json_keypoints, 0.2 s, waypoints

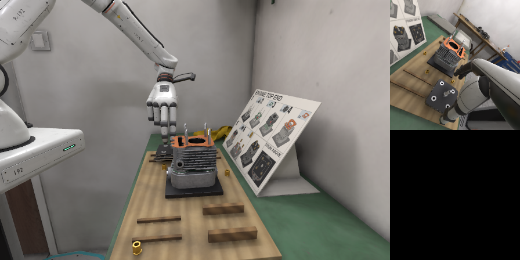R 454 315 920, 0 -1 -100, 22 -98 1, 130, tips 21 -9 177, 34 142 178, 9 142 178, -14 57 94, -30 55 85. Base. Camera 686 -410 1144, -18 94 -28, 98 18 -1
{"arm": {"points": [454.2, 315.9, 1039.5, 437.3, 388.2, 919.0, 470.0, 241.7, 920.0], "thumb": [21.1, -9.4, 177.0], "index": [34.0, 141.9, 178.4], "middle": [8.8, 142.0, 178.1], "ring": [-13.7, 56.7, 94.2], "little": [-30.4, 55.5, 84.9]}, "base": [0.0, 0.0, 0.000]}

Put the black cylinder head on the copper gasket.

{"arm": {"points": [453.6, 314.7, 1013.7, 437.9, 388.0, 893.7, 469.1, 241.2, 893.8], "thumb": [21.1, -9.3, 177.0], "middle": [8.8, 142.2, 178.0], "ring": [-13.8, 56.6, 94.3], "little": [-30.1, 55.4, 85.1]}}
